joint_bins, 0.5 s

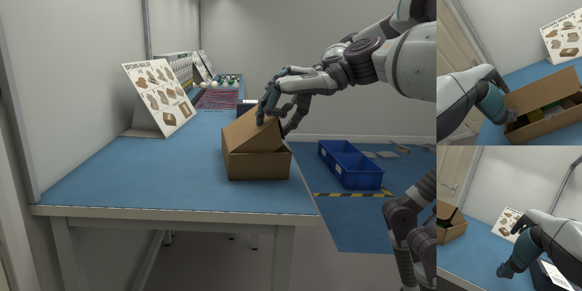R joints 59 73 -67 141 -21 -53 99, 584 -186 140, 57 26 -78, 80 4 60, 65, tips 21 -1 154, 22 115 155, 8 54 93. L joints 72 70 -65 134 11 -66 88, 651 251 136, 38 -10 -92, -92 -16 -36, 30, tips 22 -25 153, 22 -95 155, 9 -54 88. Torso joints 450. Base. Camera 740 998 332, 7 -94 -32, -100 -7 0

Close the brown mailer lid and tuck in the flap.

77 163 126 115 1 98 208 88 128 140 128 128 116 128 128 128 128 130 126 126 127 150 123 120 58 128 129 128 128 128 128 128 128 128 128 128 128 128
